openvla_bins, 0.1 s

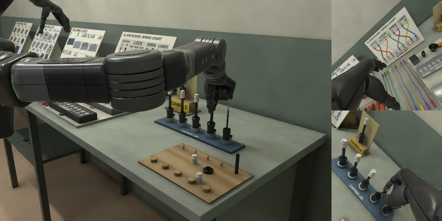R 142 -8 924, -3 91 41, 51 -34 79, 0, tips 15 36 125, 16 58 126, 6 45 66, -10 41 59, -22 40 54. L -467 -338 1280, 0 95 32, -74 22 -64, 96, tips 15 12 123, 21 -106 124, 4 -106 125, -13 -107 122, -28 -104 102. Base. Camera 1197, 0 -95 -32

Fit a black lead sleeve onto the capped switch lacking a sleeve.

128 128 128 128 128 128 11 128 127 128 127 129 128 128 128 128 128 128 128 128 128 128 128 128 128 128 128 128 255 128 128 128 128 128 128 128 128 128 128 128 128 128 128 128 128 128 128
